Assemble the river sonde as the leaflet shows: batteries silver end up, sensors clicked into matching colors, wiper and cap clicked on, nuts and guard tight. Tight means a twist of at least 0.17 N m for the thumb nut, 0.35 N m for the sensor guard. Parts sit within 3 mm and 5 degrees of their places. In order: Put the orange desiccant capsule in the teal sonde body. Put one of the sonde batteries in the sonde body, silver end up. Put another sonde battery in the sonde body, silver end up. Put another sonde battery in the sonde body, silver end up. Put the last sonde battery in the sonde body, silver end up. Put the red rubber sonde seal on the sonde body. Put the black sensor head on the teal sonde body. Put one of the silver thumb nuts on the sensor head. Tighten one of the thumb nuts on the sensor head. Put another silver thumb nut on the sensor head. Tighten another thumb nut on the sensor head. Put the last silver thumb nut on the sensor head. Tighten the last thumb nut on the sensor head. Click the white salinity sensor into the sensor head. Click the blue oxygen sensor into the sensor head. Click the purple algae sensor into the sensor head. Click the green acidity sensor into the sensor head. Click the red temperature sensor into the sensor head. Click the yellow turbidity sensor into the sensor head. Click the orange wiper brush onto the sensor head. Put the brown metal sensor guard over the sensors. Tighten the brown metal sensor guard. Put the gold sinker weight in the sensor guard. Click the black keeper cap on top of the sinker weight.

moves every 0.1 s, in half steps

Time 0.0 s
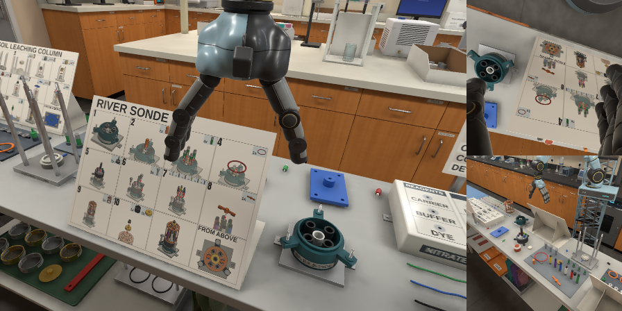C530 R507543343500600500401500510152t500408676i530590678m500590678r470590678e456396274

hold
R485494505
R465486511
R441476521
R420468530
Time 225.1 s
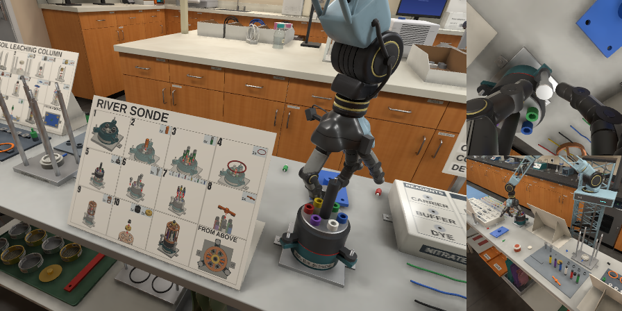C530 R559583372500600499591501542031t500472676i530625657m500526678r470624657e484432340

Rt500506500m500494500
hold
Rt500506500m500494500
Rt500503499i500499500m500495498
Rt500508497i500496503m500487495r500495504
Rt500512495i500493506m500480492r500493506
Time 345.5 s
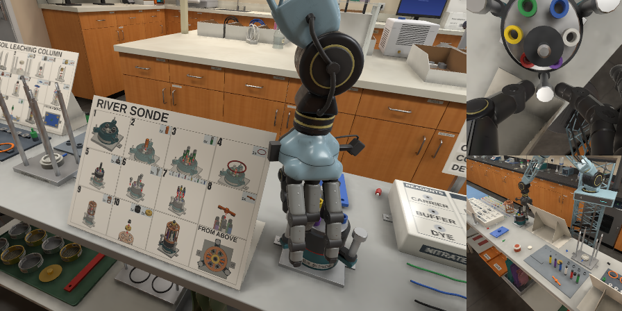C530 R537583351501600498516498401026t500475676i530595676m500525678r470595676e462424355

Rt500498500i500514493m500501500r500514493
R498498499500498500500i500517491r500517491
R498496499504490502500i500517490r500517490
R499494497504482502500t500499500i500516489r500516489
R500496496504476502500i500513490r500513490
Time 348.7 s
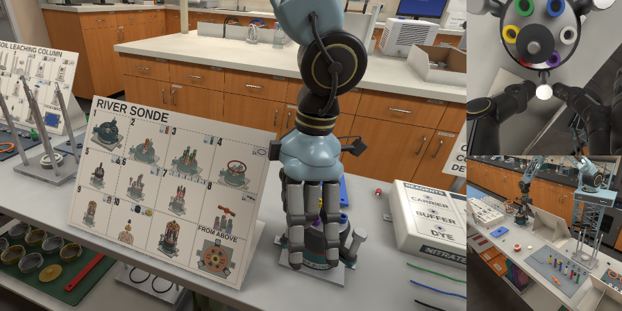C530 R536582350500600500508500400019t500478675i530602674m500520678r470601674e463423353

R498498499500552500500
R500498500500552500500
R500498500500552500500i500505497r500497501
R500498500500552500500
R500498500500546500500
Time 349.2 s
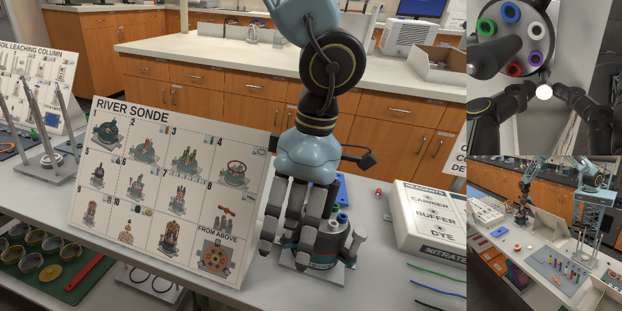C530 R536582350500600500462500408019t500478675i530606671m500520678r470596676e460427359

R500498500500528500500r500498501
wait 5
R500496500
hold
hold
Rt500508497m500487495
Rt500502499m500497499
Rt500499500m500501500
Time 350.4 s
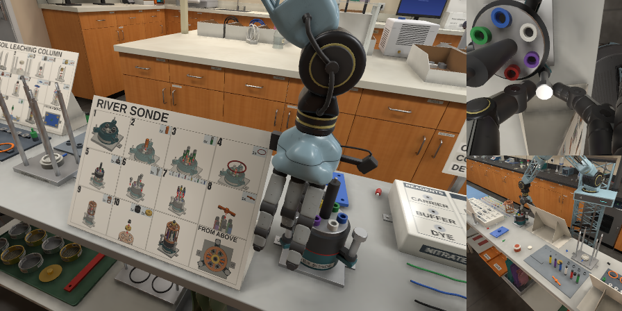C530 R536582350499600500455500411020t500477676i530608671m500521678r470594677e459428361

R498498499
Rt500499500
Rt500499500m500500499
Rt500497500m500503500
Rt500497500
Ri500501499r500502499
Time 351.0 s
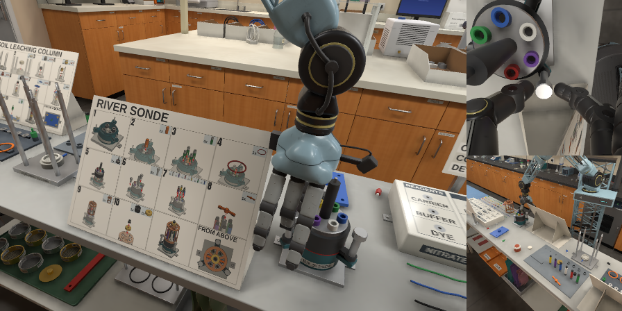C530 R536582350500600500455500411027t500473676i530608671m500524678r470595677e459428361

Ri500508494r500516492
R500500500500488500500i500511492m500501500r500519489
R500500500500450500500i500511492r500516490
R500500500500416500500i500506495m500501500r500512491
R500498500501400498500i500505495r500512491
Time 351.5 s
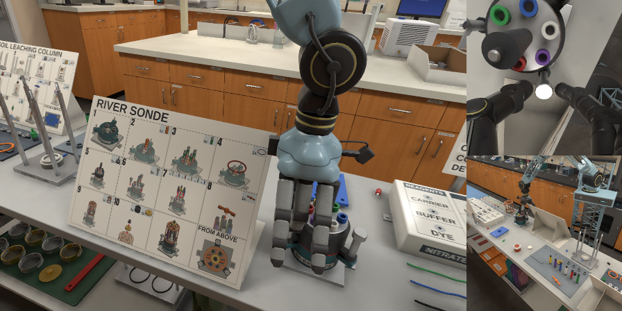C530 R536582350500600500486500401029t500473676i530617664m500525678r470615665e461425357

R500500500500398500500i500507494r500509493
R500498500500398500500i500508494
R500500500500404500500r500502498
R500498500500438500500
R500500500500476500500i500501499
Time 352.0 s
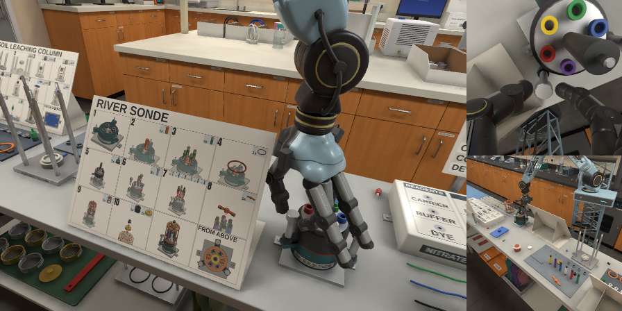C530 R536582350500600500565500424029t500473676i530623658m500525678r470622659e467420346

R499500502r500503497
hold
hold
hold
hold
R498502499
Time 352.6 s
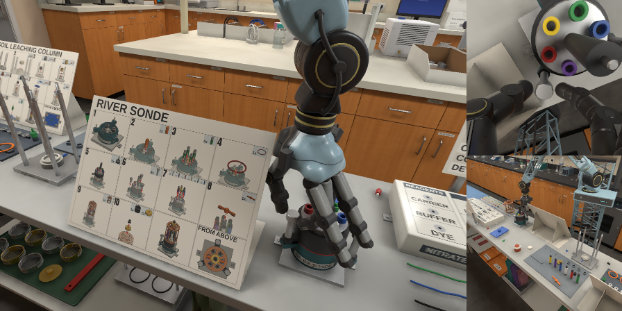C530 R536582350500600500564500424029t500473676i530623658m500525678r470622659e467420346

hold
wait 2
Rt500503500m500497500r500502498
Rt500505500m500493500
Rm500495500
Rt500505500m500495500r500503497
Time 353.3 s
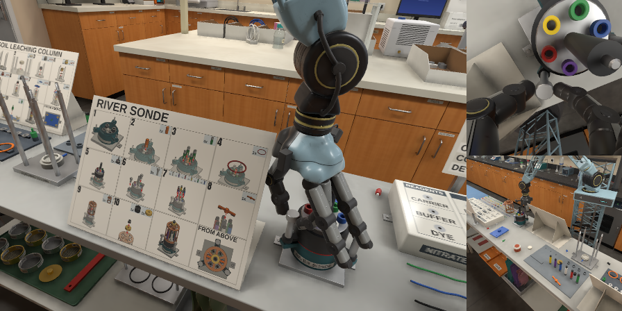C530 R536582350500600500564500423023t500476676i530623658m500522678r470621660e467420346

Rt500501500m500499500
Rt500505498i500500499m500491497r500502498
Rt500509496i500496503m500484493r500499501
Rt500513495i500493506m500478491r500495504
R500498500500518500500i500493505r500493506
R500498500500548500500i500495504r500492506
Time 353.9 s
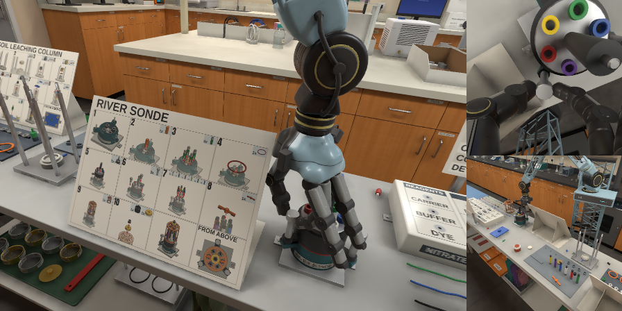C530 R536582350500600500561500421018t500478675i530614666m500520678r470616664e467420346

R500498500500570500500i500495503r500493505
R500498500500580500500i500494504r500496503
R500498500500580500500
R500498500500580500500i500494504
R500498500500580500500
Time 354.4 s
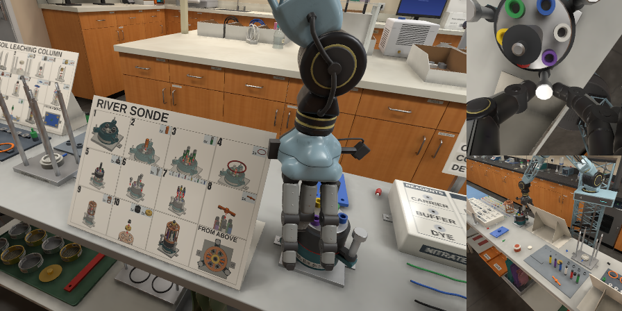C530 R536582350500600500503500400018t500478675i530607671m500520678r470608670e462425355

R500498500500580500500
R500498500500562500500i500499500m500480492r500499500
R500498500499530497500
hold
Ri500497501r500495503
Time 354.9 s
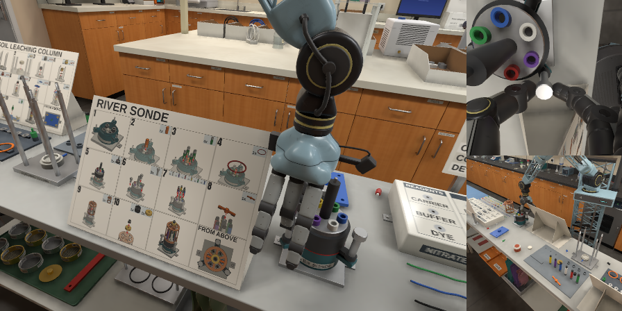C530 R536582350500600500454500411018t500478675i530603673m500520678r470607670e458428361

Ri500496502r500493504
Ri500495502
Ri500495502
R500496500r500497501
hold
Ri500498501r500497501
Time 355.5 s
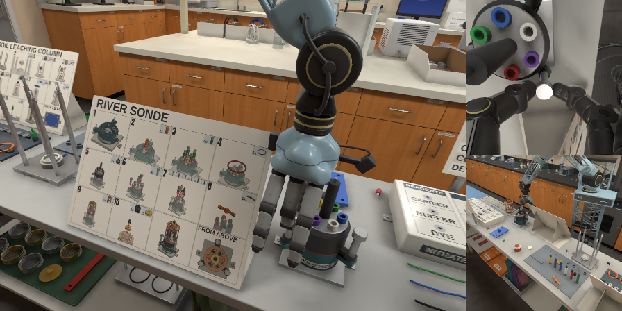C530 R536582350500600500455500411018t500478675i530596676m500520678r470599675e458428361

Rr500496501
hold
Rt500509497m500485495r500499501
Rt500503499i500501500m500495498r500502500
Rt500499500m500500499r500502499
Rm500501500
Rt500499500
Rm500500499
Rt500497500m500502500
Rt500496500m500503500
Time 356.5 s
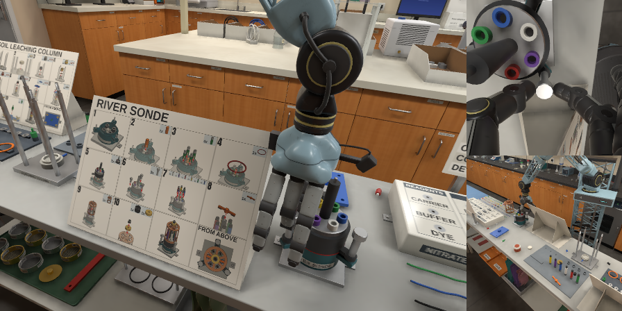C530 R536582350501600500455500411024t500475676i530596676m500523678r470597675e458428361

Rt500497500
Ri500514492r500512494
R500500500500494500500i500521488r500520488
R500500500499460502500i500520487r500519488
R500500500499422502500i500513490r500514490
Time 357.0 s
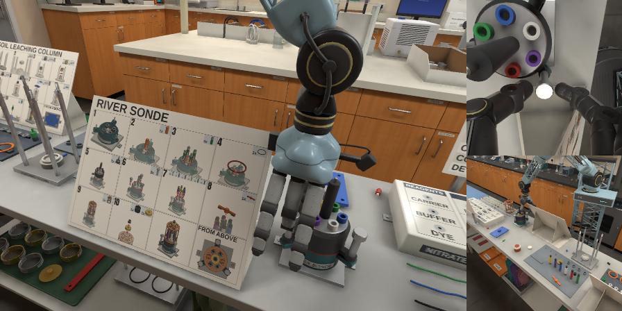C530 R536582350500600500465500406029t500473676i530616665m500525678r470614665e459427360

R501500498502402501500i500505496r500510493
R500500500502398501500r500506495
R500498500500396500500i500505496
R498498499500398500500i500505496r500502498
R498498499500430500500i500505496r500504496
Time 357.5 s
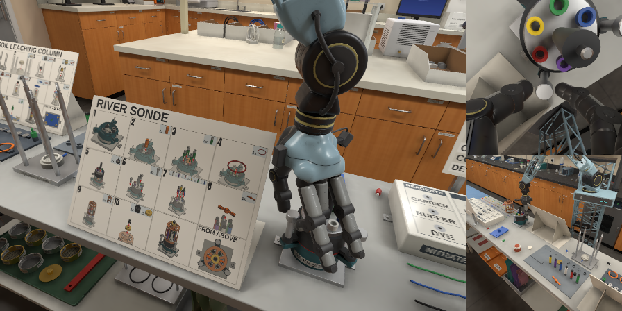C530 R536582350500600499546500411029t500473676i530620661m500525678r470621660e466421348

R501500498500470500500
hold
Rr500503497
hold
Rr500503497
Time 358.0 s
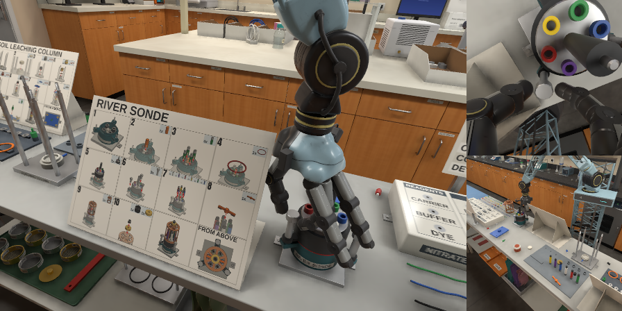C530 R536582350500600500565500424029t500473676i530624657m500525678r470621660e467420346

hold
hold
Rr500503497
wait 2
Rt500503500m500497500r500505496
Rt500505500m500495500
Rt500505500m500495500
Rt500505500m500495500
Rt500502499m500497499
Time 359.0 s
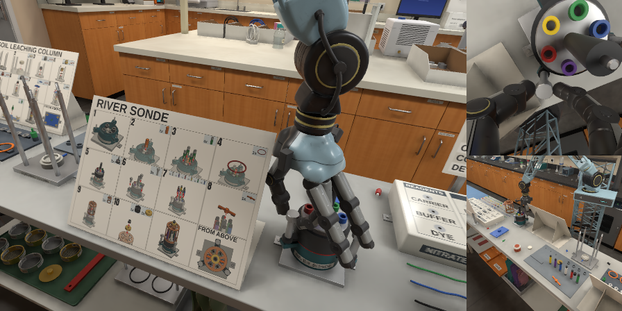C530 R536582350500600500564500424021t500476676i530624657m500521679r470624657e467420346

Rt500506498i500497503m500489496r500497502
R500502500t500511496i500493506m500482493r500493506
Rt500513495i500493506m500480492r500493506
R499500502500512500500t500514495i500492506m500480492r500492506
R500500500500542500500i500492506r500492506
